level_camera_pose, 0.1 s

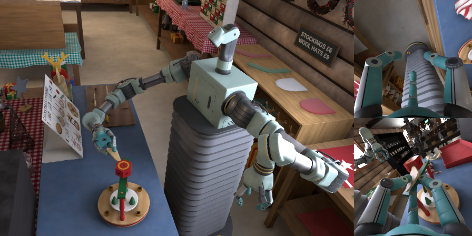R -182 836 870, 55 -2 -83, -40 87 -29, 0, tips 0 -11 146, 6 4 145, -5 4 145. L 322 757 608, -2 100 0, -93 -1 -38, 55, tips 0 36 147, 31 -18 147, -30 -18 147. Base. Camera 1066, 6 59 81, 99 -10 0
R455709467555498417460587471000t500500500i500500500m500500500 L581689402498600500407499462055t500500500i500500500m500500500 B500500500

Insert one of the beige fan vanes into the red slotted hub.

R455709467555498417460587471006t500516491i482489487m517489487 L581689402498600500407499462054t500501499i499500499m500500499
